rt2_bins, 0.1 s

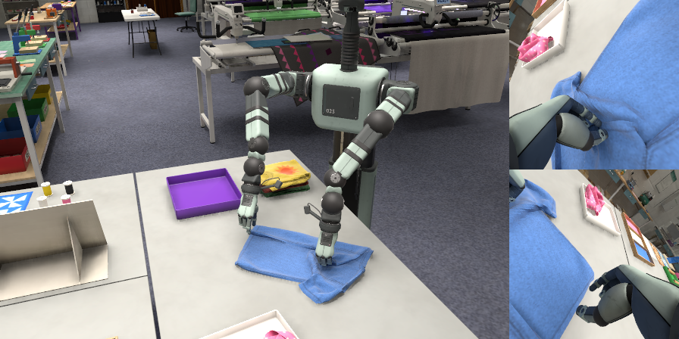R 625 -120 89, -13 -2 -99, 98 14 -13, 18, tips 13 18 105, 13 60 105, 5 37 62, -8 34 55. L 596 126 22, -37 -5 -93, -92 -11 37, 2, tips 13 -29 104, 13 -50 105, 5 -37 63, -8 -34 56. Base. Camera 1678 496 893, -78 -44 -44, -48 88 -3

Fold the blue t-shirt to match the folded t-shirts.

0 128 128 128 128 128 128 199 128 128 128 128 128 128 128 128 128 128 128 128 132 129 129 128 124 125 240 128 129 128 128 127 128 128 128 128 128 128 128 128 128 128
